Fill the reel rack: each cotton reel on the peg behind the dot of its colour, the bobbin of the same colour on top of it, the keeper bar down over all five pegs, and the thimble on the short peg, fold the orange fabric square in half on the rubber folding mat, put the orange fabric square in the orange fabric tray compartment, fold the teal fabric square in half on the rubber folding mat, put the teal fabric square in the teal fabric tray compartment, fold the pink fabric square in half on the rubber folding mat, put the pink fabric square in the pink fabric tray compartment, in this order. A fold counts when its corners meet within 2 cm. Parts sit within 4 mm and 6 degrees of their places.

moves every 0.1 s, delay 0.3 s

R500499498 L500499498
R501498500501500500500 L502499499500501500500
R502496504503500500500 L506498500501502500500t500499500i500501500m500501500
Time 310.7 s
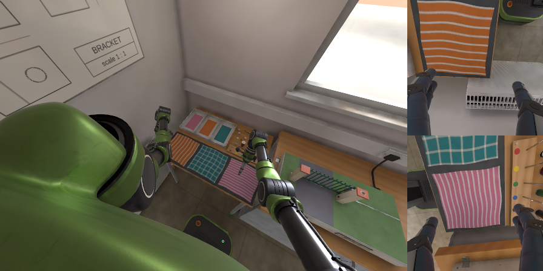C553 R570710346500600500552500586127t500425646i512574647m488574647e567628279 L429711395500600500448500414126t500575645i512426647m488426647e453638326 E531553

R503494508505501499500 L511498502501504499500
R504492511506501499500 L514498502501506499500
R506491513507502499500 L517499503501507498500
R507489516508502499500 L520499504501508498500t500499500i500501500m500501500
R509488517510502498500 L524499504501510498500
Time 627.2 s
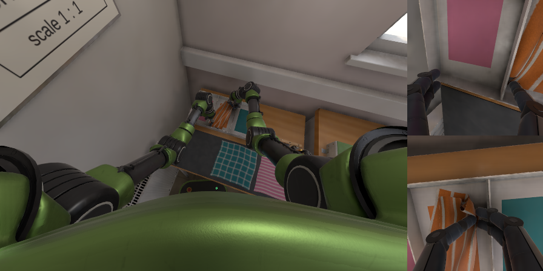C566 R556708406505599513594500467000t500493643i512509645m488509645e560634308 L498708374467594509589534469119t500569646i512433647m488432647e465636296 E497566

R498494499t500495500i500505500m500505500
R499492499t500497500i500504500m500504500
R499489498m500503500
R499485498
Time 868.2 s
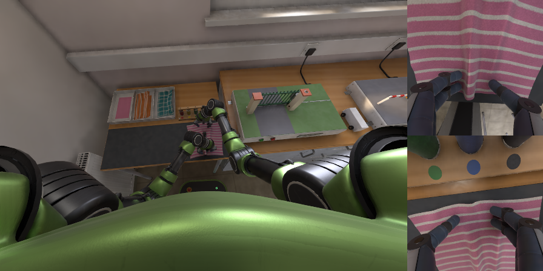C567 R499719365501600501600499506053t500464645i512533647m488534647e542651285 L504719317500600500600500507045t500532645i512470647m488470646e442658242 E497566

Rm500493499
R500501499t500504500
Rt500500501i500496500m500499501
Rt500498502i500498501 Lm500500501
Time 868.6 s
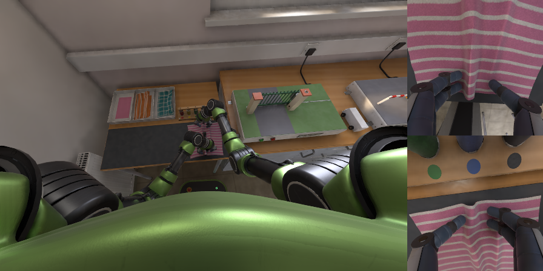C567 R499720365501600501600499506032t500477643i512527645m488526645e542651284 L504719317500600500600500507045t500532645i512470646m488470646e442658242 E497566

hold
Rt500498501 Li500500501
R500500499m500501501
R500499499t500496501i500500501m500502501
R499498499t500491501i500504500m500506500
R498497499t500489501i500507500m500508500 Li500499500
Rt500493500i500505500m500506500 Lm500499500
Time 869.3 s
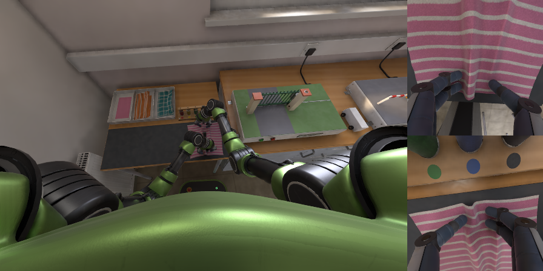C567 R499719365501600501600499506031t500477645i512526647m488525646e542651284 L504719317499600500600501507045t500532645i512470647m488470647e442658242 E497566

R498498500t500490500i500510500m500510500
R498499500
R498500500i500506500
R499501499
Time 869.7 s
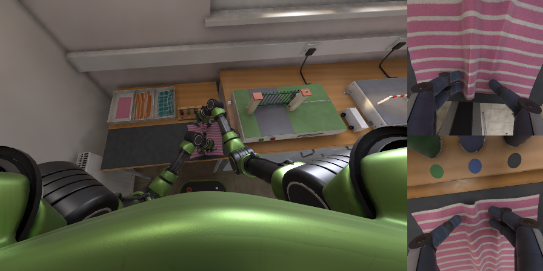C567 R498719365501600501600499506050t500466645i512532647m488533646e542651284 L504719317499600500600501506045t500532645i512470647m488470647e442658242 E497566

hold
hold
Lt500499501
hold
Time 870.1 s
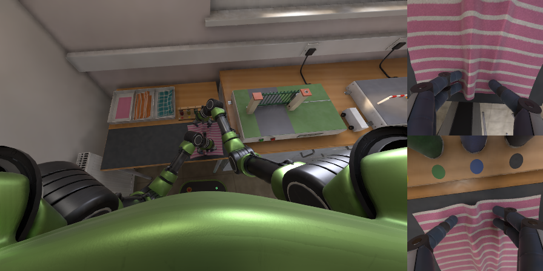C567 R498719365501600501600499506061t500461645i512538647m488538646e542651284 L504719317500600500600500506045t500531646i512469647m488469647e442658242 E497566

hold
L499503499t500499500
R500502500 L499502499
R500503500500500501500
R500504499
Li500500499
R500503499
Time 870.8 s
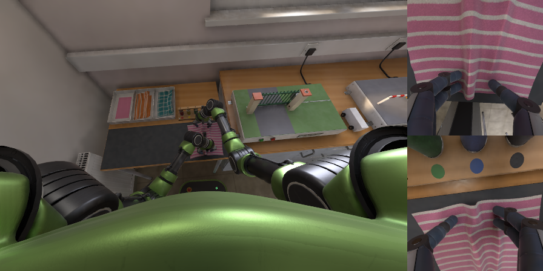C567 R498719365500600500600499506061t500461645i512538646m488538646e542651284 L504719317500600500600500506045t500531646i512469647m488469647e442658242 E497566

R500502499m500500501
L499503499i500500501
Li500500501
Rt500499501 L499502499
R500501499 Lt500500499
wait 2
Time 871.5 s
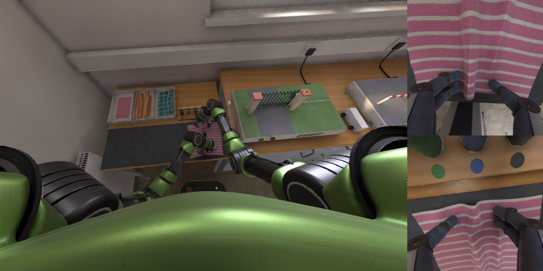C567 R498719365500600500600500506061t500461646i512539647m488539647e542651285 L504719317500600500600500507045t500531645i512470647m488470646e442658242 E497566

Rt500498500
R500502499
Lt500500501
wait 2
Rt500501500i500499500m500499500 Lt500498500i500502500m500501500
Rt500506499i500495500m500495500 Lt500494499i500505499m500505499
Rt500511498i500492499m500492499 Lt500491498i500508499m500508499
Rt500512498i500491499m500490499
R500501499t500510498i500490499m500489499 L499502499t500493498i500506499m500506499
Rt500494501i500501500m500499500 Lt500497500m500504500
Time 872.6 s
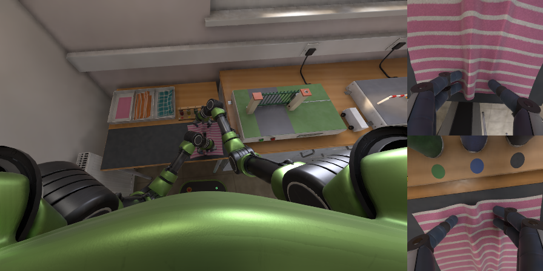C567 R498719365500600500600500506060t500462646i512538647m488538647e542651285 L504719317500600500600500507043t500530645i512470647m488470646e442658242 E497566

R499501499i500504501 Lt500500501i500503500
R500499499500500500500i500505501 L500500499m500502500
Rt500496501i500503501m500501501 Lm500503500
Rt500497501i500503501 Lt500499500i500501500
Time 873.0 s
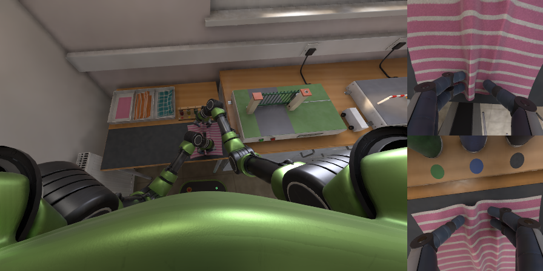C567 R498719365500600500600499506042t500473644i512529646m488533646e542651284 L503719317499600500600501507028t500521643i512476646m488476646e442658242 E497566

Ri500503500 Li500502500
Lm500502500
hold
Ri500499500
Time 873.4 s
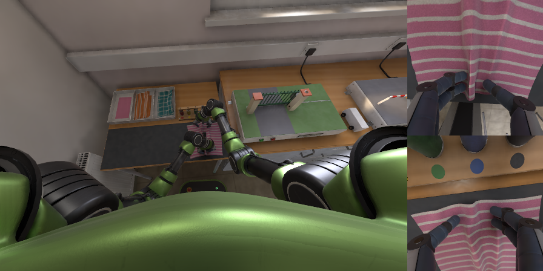C567 R498719365501600500600499506053t500464646i512534647m488535647e542651284 L504719317499600500600501506026t500521644i512478646m488477646e442658242 E497566

Ri500499500 Li500501500
R500501499 Lt500501501m500501500
R500502499 L501501499t500502501i500499500m500500501
Lt500503501m500499501
Rt500498500 L500502499
Rm500500499 Lt500504501
hold
Lt500504501
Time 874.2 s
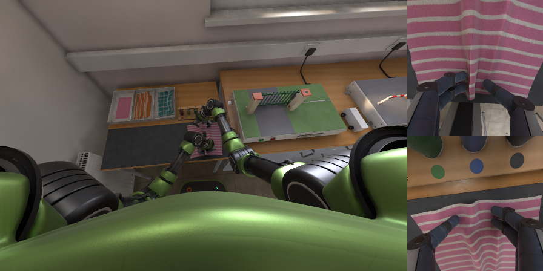C567 R498719365500600500600500506054t500464646i512535647m488535647e542651284 L504719317499600500600501506027t500522645i512478646m488477646e442658242 E497566

R500501499 Lt500504501
Rm500500501 Lt500505501m500499500
hold
Lm500498501
Rt500499500 Lt500505502
Rt500506499i500496499m500496499 Lt500506502
Rt500511498i500492499m500492499
R500502499t500514497i500489498m500489498
Ri500492499 L501501499
Rt500504500i500495500m500492499 Lt500507502m500497501
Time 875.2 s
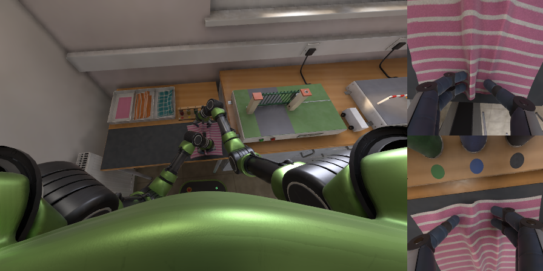C567 R498719365500600500600499506053t500465645i512534646m488534647e542651284 L503719317500600500600500506028t500523645i512478646m488478646e442658242 E497566

Rt500500501i500499501m500494500
Rt500498502m500495501 L500502499t500506501
Rm500497501
Rt500497501i500502500m500499500 Lm500498500
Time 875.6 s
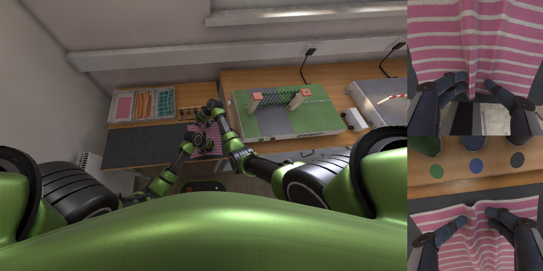C567 R498720365501600500600499506032t500478643i512524645m488528645e542651285 L504719317500600500600500506029t500524646i512478646m488477647e442658242 E497566

Rt500493501i500505501m500502500
R500502499t500491501i500506501m500504500
Rt500491501i500506501m500505501
Rt500491501i500506501m500505501 L500501499
Rt500492501i500507501m500505501
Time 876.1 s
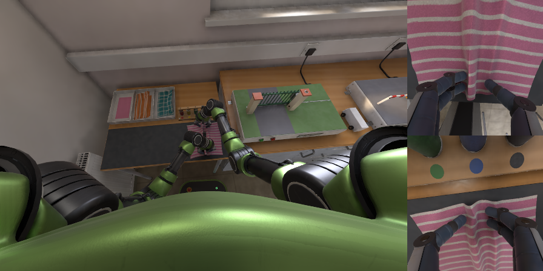C567 R498719365501600500600499506034t500476644i512526646m488527646e542651285 L504719317500600500600500507031t500525646i512478646m488476647e442658242 E497566

R501501499t500493501m500505501 Lt500504501m500499500
Rt500496501i500504501m500503501 L501502499
R501502499t500499501i500501501m500501501 Lt500503501
Rt500505500i500496500m500496500
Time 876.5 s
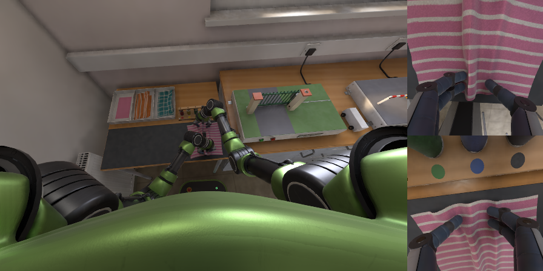C567 R498719365500600500600500506044t500468645i512529646m488529646e542651285 L504719317500600500600500507032t500526646i512478646m488476647e442658242 E497566

Rt500510498i500492499m500493499 Lm500500501
R501502499t500514497i500489498m500490498 Lm500501501
Rt500513497i500489498m500489498 Lt500503501m500501500
Rt500508498i500491498m500490498
Rt500503500i500495499m500493499 Lm500502500
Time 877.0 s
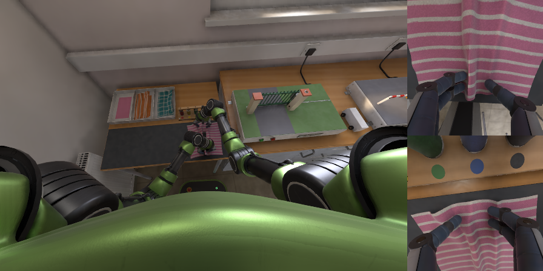C567 R498719365501600500600499506038t500473644i512527646m488528646e542651285 L504719317500600500600500507031t500525646i512478646m488475647e442658242 E497566

Rt500499501i500499500m500496500 L500501499
Rt500497502i500501501m500498501
R500501499m500499501 Lt500502500m500502499
Rt500497502 Lm500502499
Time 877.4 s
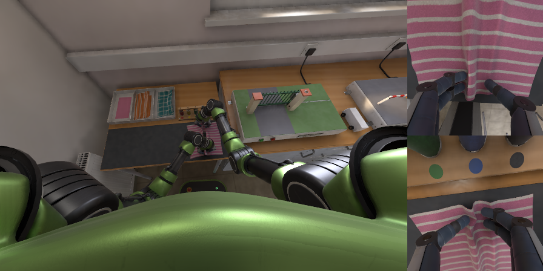C567 R498720365501600500600499506020t500483642i512518644m488520645e542651284 L504719317500600500600500507031t500525646i512478646m488475647e442658242 E497566

Ri500501501m500500501 L500502499m500502499
Lm500501500
Lm500499500
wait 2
Lt500501501
hold
R500500499t500497501
Rt500496501i500502501m500501501 L500502499
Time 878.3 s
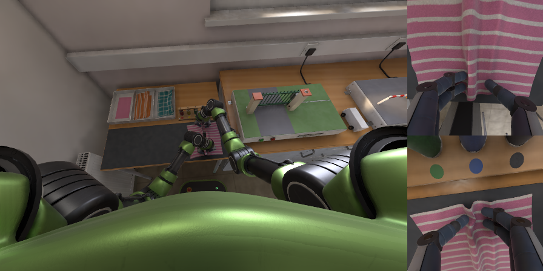C567 R498719365501600500600499506022t500480645i512519646m488520646e542651285 L504719317500600500600500507030t500525646i512478646m488477646e442658242 E497566

R499499499t500493501i500506501m500505501
R497499499t500493501i500507501m500506501
R495499499t500492500i500508500m500508500
R494499499t500493500i500507500m500508500
R495500499
Rt500499500i500501500m500501500
hold
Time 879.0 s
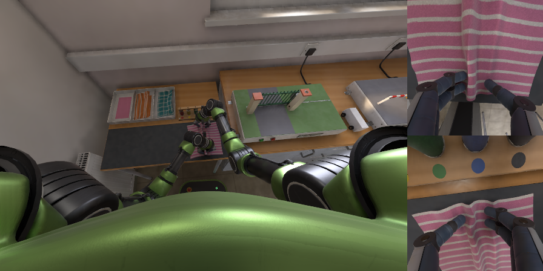C567 R497719365501600500600499506034t500474645i512525647m488524647e542651284 L504719317500600500600500506030t500524646i512478646m488477646e442658242 E497566

Rt500504499i500496499m500496499
Rt500508499i500493499m500493499
Rt500510498i500492499m500492499
Rt500506499i500495499
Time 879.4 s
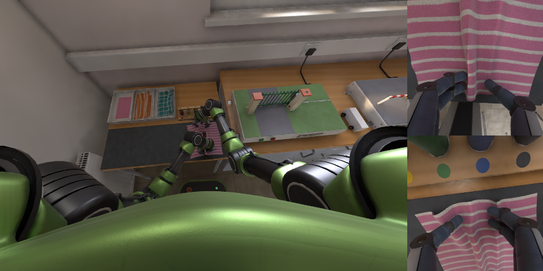C567 R496719364501600500600499506042t500470645i512529647m488529647e541651285 L504719317500600500600500506030t500524646i512478646m488477646e442658242 E497566

Rt500502500i500497500 Lt500501500
Rt500492502i500506501m500506501
L500501499
Ri500506501 L500499499500500500500
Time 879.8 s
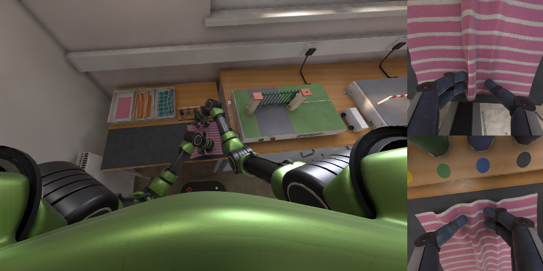C567 R496719364501600500600499506026t500479644i512521645m488522646e541651285 L504719317500600500600500506030t500524646i512478646m488477646e442658242 E497566

hold
Rt500497500
hold
Lt500499500
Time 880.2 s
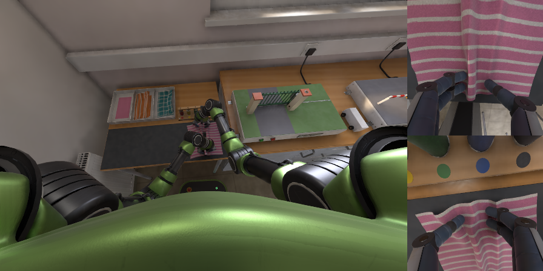C567 R496719364500600500600500506038t500472645i512527646m488527646e541651284 L504719317500600500600500507031t500525646i512478646m488477646e442658242 E497566

Ri500502500
Rt500499501
R500498499
R500495499
R500495499
Rt500501500i500499500
hold
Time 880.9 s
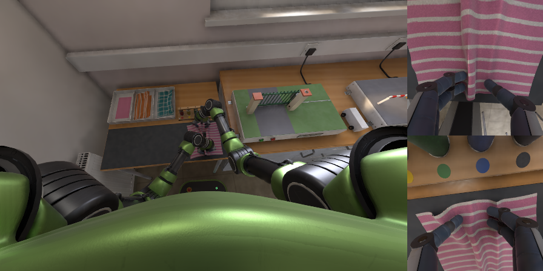C567 R496719364500600500600500506041t500470646i512528646m488527647e541651284 L504719317500600500600500506030t500524645i512478646m488477646e442658241 E497566

hold
Rt500502499m500499500
R497499499t500503499i500499500m500498500
R494499499t500507498i500496499m500495499
R494500499t500502500i500499500m500499500
R497501499t500506499i500495499m500495499
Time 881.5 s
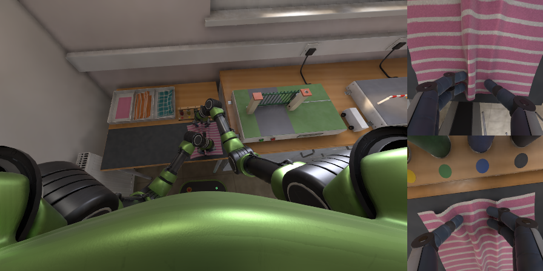C567 R496718364500600500600499506039t500471646i512527646m488527647e541651284 L504719317500600500600500506030t500524645i512478646m488477646e442658241 E497566

Rt500498501i500500501m500501501
hold
R500500499t500497501
Rm500501500
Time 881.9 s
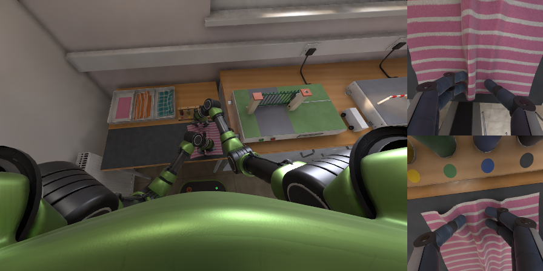C567 R494718364501600500600499506030t500477645i512524646m488523646e541650285 L504719317500600500600500506030t500524645i512478646m488477646e442658241 E497566

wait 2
R500501499
R500502499
R500502499
R500502499
hold
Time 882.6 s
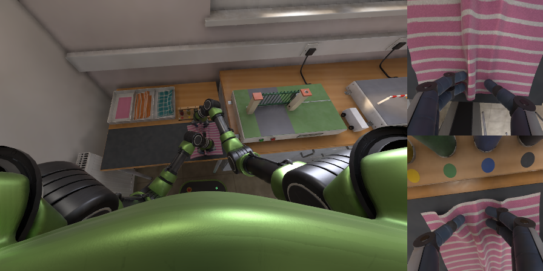C567 R494719364501600500600499506035t500474646i512525647m488525647e541650284 L504719317500600500600500506030t500524645i512478646m488477646e442658241 E497566

hold
hold
L500500500
R501501499
hold
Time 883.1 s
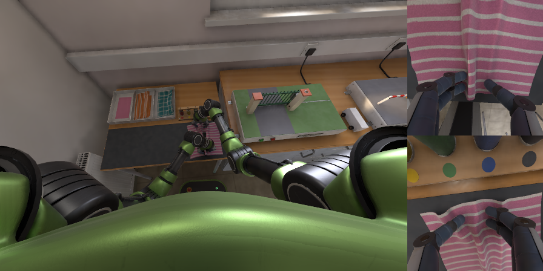C567 R494719364500600500600500506035t500474646i512526647m488525647e540650285 L504719317500600500600500506030t500524645i512478646m488477646e442658242 E497566

Ri500499500
hold
Ri500499500
Ri500499499
R500500499
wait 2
R501500499t500502499m500498499
R502501499t500507498i500496499m500495498 Lt500501500
R503500500t500511497i500493499m500491498
R503500500t500512496i500491498m500491498
Rt500509497i500492498m500492498
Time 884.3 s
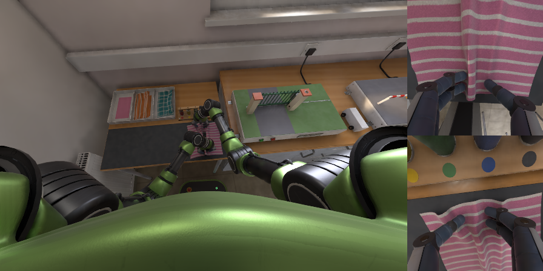C567 R494719364500600500600500506031t500476645i512524646m488523646e541650285 L504719317500600500600500506030t500524645i512478646m488477646e442658242 E497566

R502500499t500507499i500494499m500494499
R503500499i500495499m500495499
R503500499t500504500i500496500m500496500
R503500499t500504499i500496500m500496500
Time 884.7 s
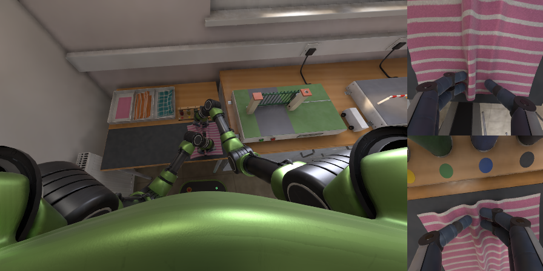C567 R495719364500600500600500506009t500488641i512514644m488514644e541650285 L504719317500600500600500506030t500525645i512478646m488477646e442658241 E497566

R502501499t500503500
R502501499t500500501i500499501m500499501
Rt500497502i500501501m500501501 Lt500499500
Rt500497502
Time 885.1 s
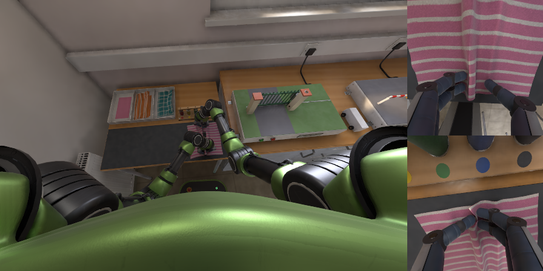C567 R496720364500600500600500506000t500493641i512510644m488510644e541651284 L504719317500600500600500506030t500525645i512478646m488477646e442658241 E497566

Rt500497502i500503502m500502502
Rt500496502m500503502
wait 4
Rt500496502i500503502 L500500499
L500501499
hold
Lt500501500
L500501499
hold
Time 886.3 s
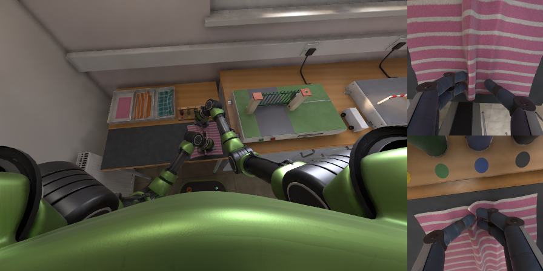C567 R496720365500600501600500506004t500490644i512510645m488510645e541651285 L504719317500600500600500507030t500524645i512477646m488476646e442658242 E497566

hold
Lt500498500m500501500
L499501499t500493498i500504499m500505499
Lt500489496i500508498m500509498
L498500499t500488496i500509498m500510498
Li500508498m500509498
L498500499t500494499i500506499m500506499
Li500505499m500505499
L498501499t500496500i500504500
